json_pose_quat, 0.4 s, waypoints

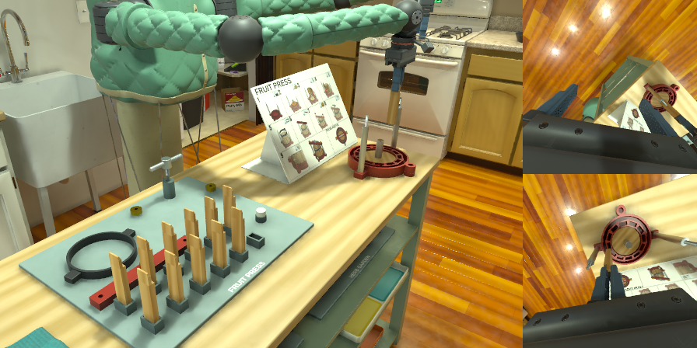R 875 196 244, 0 0 -100, -1 -100 0, 5. L 810 490 363, 0 0 -100, 51 -86 0, 110. Base. Camera 1396 -1097 615, -57 69 -45, 77 63 0
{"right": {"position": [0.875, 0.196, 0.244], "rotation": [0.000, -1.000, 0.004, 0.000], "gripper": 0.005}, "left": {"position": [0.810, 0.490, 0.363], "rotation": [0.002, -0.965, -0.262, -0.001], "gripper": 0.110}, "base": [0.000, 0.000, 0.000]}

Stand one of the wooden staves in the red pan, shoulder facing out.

{"right": {"position": [0.874, 0.197, 0.164], "rotation": [0.000, -1.000, 0.004, -0.001], "gripper": 0.000}, "left": {"position": [0.810, 0.492, 0.362], "rotation": [0.002, -0.966, -0.260, -0.001]}, "base": [0.000, 0.001, 0.000]}
